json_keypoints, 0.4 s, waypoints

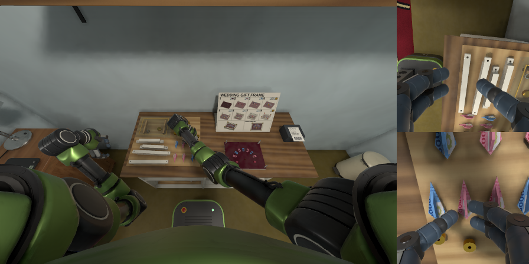R 557 57 863, 0 0 -100, 0 100 0, 13, tips 0 -14 146, 12 15 147, -12 16 146. L 401 471 1062, 0 0 -100, 100 0 0, 34, tips 0 26 145, 12 -25 146, -12 -25 146. Base. Head 0 57. Camera 122 2 1685, 53 0 -85, 0 -100 0
{"right": {"points": [557.7, 56.4, 983.0, 557.4, 40.2, 863.0, 557.5, 73.0, 863.0], "thumb": [0.0, -14.5, 145.6], "index": [11.5, 14.8, 146.7], "middle": [-11.5, 16.0, 146.4]}, "left": {"points": [400.6, 471.1, 1182.1, 427.9, 471.4, 1062.2, 373.8, 471.2, 1062.0], "thumb": [0.0, 26.0, 145.3], "index": [11.5, -25.3, 146.3], "middle": [-11.5, -25.1, 146.4]}, "base": [0.0, 0.0, 0.000], "head": [-0.002, 1.001]}

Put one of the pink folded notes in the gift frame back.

{"right": {"points": [557.5, 56.0, 982.4, 557.3, 46.4, 862.4, 557.4, 66.4, 862.5], "thumb": [0.0, -4.3, 141.2], "index": [11.5, 7.4, 143.8], "middle": [-11.5, 8.9, 143.5]}, "left": {"points": [400.2, 471.3, 1182.2, 428.3, 471.3, 1062.3, 373.0, 471.3, 1062.1], "thumb": [0.0, 26.2, 145.1], "index": [11.5, -25.3, 146.4], "middle": [-11.5, -25.2, 146.3]}, "base": [-0.1, 0.3, 0.000]}
